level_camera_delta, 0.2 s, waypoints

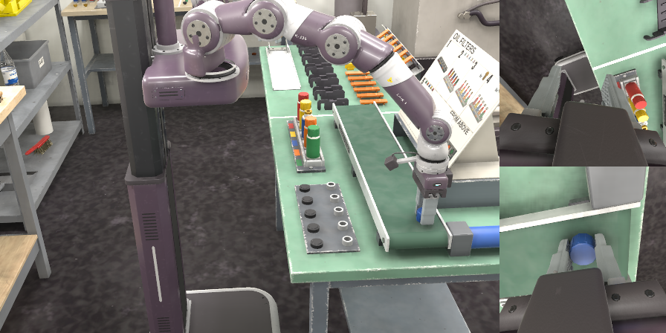R 378 751 1132, -1 100 1, 3 1 -100, 33. L 49 572 1998, 0 100 0, 86 0 -51, 57. Base. Camera 1683, -2 47 88, 100 4 0

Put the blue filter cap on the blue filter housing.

R500499500500500500490 L500500500 B500500500
